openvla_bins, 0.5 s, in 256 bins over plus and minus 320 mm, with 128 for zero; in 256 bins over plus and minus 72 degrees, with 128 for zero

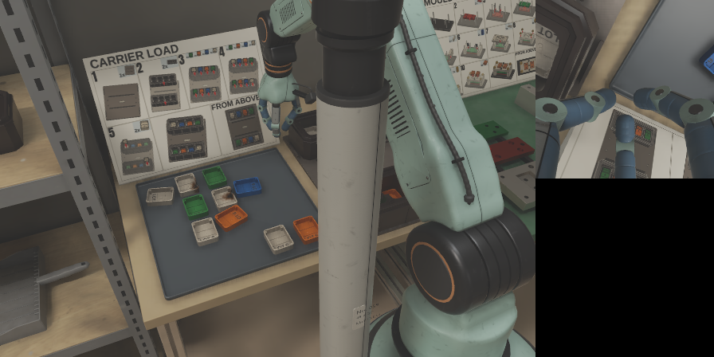R 25 -123 1108, 1 75 66, -93 25 -27, 19, tips 0 -18 146, 15 9 146, -15 9 147. Base. Camera 744, -2 -75 -67

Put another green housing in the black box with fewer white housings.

83 150 116 134 137 116 34 128 128 128 128 128 128 128 128 128 128 128 128
